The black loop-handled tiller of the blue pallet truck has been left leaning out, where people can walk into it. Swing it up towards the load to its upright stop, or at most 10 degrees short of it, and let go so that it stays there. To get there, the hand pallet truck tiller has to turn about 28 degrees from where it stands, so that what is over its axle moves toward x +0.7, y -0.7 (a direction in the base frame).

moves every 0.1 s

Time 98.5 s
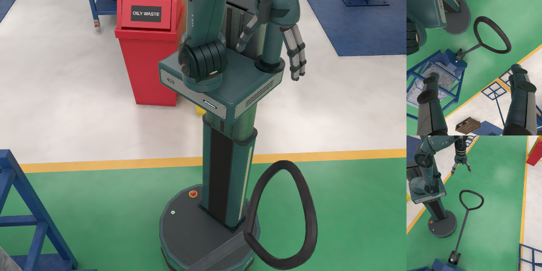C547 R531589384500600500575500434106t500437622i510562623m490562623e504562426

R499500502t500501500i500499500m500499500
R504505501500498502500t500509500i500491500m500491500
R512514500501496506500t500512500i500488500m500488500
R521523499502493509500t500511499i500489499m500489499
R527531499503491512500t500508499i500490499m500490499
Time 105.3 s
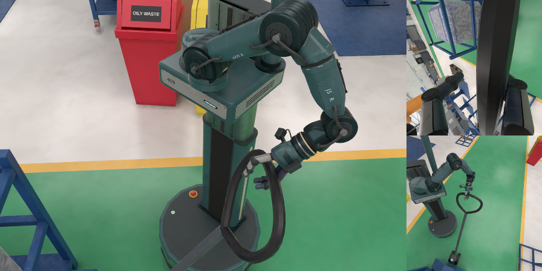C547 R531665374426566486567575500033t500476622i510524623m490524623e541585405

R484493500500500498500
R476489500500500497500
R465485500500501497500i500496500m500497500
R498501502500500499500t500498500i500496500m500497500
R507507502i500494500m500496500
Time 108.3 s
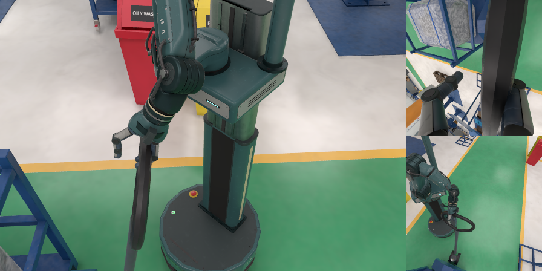C547 R460642369450585487586551503032t500475622i510522623m490522623e481563425

R447496497500501494500i500495500
R447497498501500494500
R449498497501500494500i500496500m500497500
R454499498500501494500
R460500498500501495500m500498500
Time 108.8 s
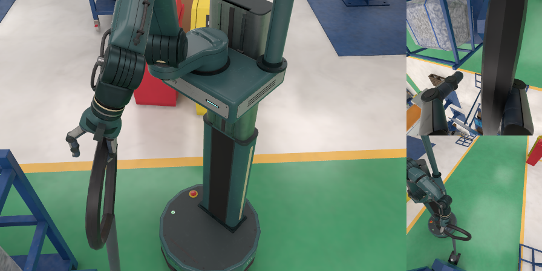C547 R440639368457589487590544502032t500475622i510522623m490522623e472564427

R468501498501500496500i500496500
R475502499
R482503499500501498500m500498500
Ri500496499
hold
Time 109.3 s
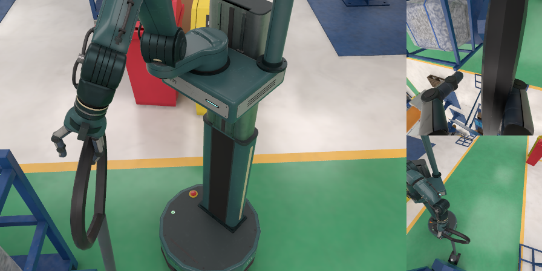C547 R435639367458590487591542502033t500475622i510523623m490523623e469565426

hold
R497504500t500494500i500502500m500504500
R504504500500500499500t500486500i500513500m500514500
R509502501t500478500i500525500m500526499
R514496502t500480500i500530499m500531498
R517489503501500500500t500484500i500520499m500518499
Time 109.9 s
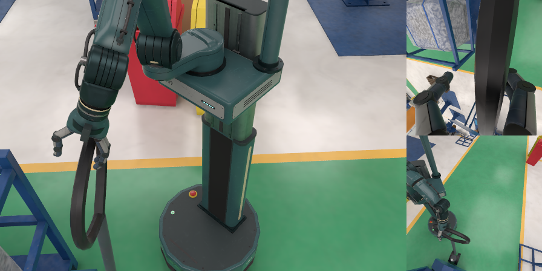C547 R436640367459590487591542502066t500459623i510539624m490541624e471564427

R518483504i500508500m500506500
R516477505
R513472506
R513467507i500499500
R515463507
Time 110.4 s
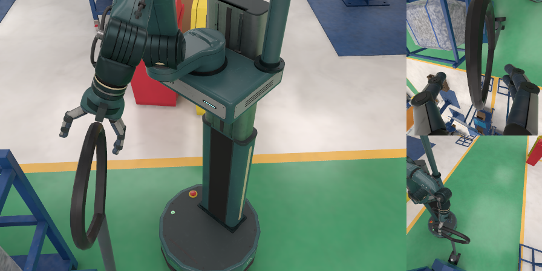C547 R445628369459590488591542503090t500448623i510552623m490552623e475563433

R517461507
R518462507
R516467506
R511475505
R505486504
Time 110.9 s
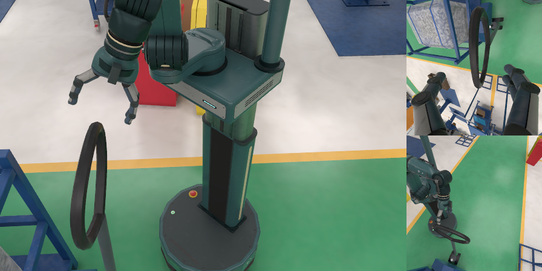C547 R454608372459590488591542503090t500447622i510552623m490552623e478562437

hold
hold
hold
hold
hold
R501500502
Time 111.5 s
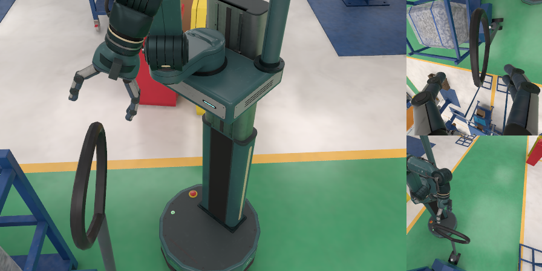C547 R455607372459590488591542503090t500447622i510552623m490552623e478562437

hold
R501499503
hold
hold
hold
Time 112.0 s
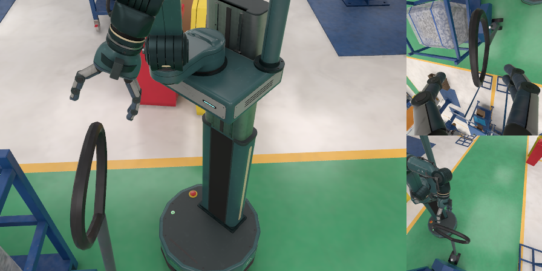C547 R455607372459590488591542503090t500447622i510552623m490552623e478562437

hold
hold
hold
hold
hold
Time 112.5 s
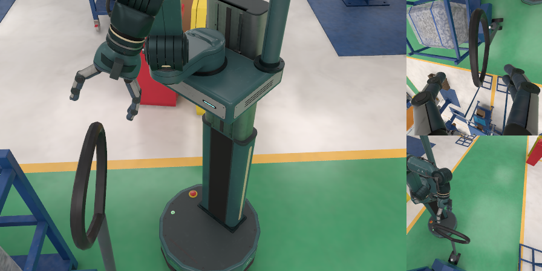C547 R455607372459590488591542503090t500447622i510552623m490552623e478562437

done
